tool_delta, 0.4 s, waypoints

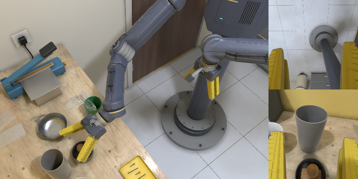R -254 1005 399, -73 37 -57, -61 0 79, 110. L 282 926 643, 0 100 0, -67 0 74, 110. Camera 1140, 0 83 56, 100 0 0

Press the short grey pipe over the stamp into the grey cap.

R526492581501514499500 L500500500500500500501
